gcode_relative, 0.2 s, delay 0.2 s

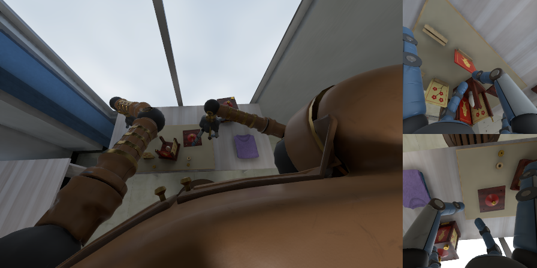R 469 -220 1010, 0 0 -100, 93 37 0, 42, tips 0 -31 179, 142 0 161, 0 31 179, -146 0 158. L 730 214 925, -8 -19 -98, 93 -37 -1, 22, tips 0 20 179, 144 0 159, 0 -21 179, -146 0 158. Camera 96 -24 1846, 41 -15 -90, -35 -94 0

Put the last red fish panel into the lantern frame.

T1 G91 G1 X0.0 Y0.0 Z0.0 A0.0 B0.0 C0.0 S41.6
T2 G91 G1 X-0.1 Y-0.5 Z-18.2 A-0.1 B-0.1 C1.4 S22.0
